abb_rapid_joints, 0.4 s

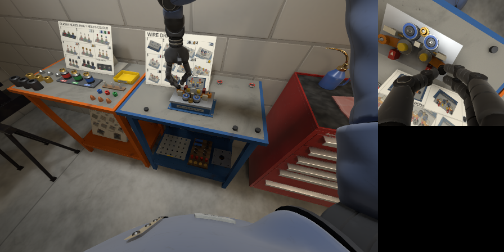R joints 125 14 -124 98 -62 30 77, 774 0 124, 0 0 -100, -8 100 0, 10, tips 0 -17 177, 15 16 178, -15 15 178. Torso joints 605. Base. Camera 133 -9 536, 63 -4 -77, -7 -100 0
MoveAbsJ [124.9,14.0,-123.6,98.1,-61.7,30.1,77.2], vmax, fine, tool0;
g_MoveTo 9.7;
Set_thumb [0.0,-16.8,176.7];
Set_index [15.2,15.6,177.8];
Set_middle [-15.2,15.3,177.9];
Set_torso [605.2];
Set_base [0.0,0.0,0.0];

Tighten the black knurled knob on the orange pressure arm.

MoveAbsJ [129.0,11.1,-130.3,98.8,-53.7,32.9,32.2], vmax, fine, tool0;
g_MoveTo 9.4;
Set_thumb [0.0,-16.8,177.0];
Set_index [15.2,15.7,177.7];
Set_middle [-15.2,14.9,178.0];
Set_base [0.0,-0.1,0.0];
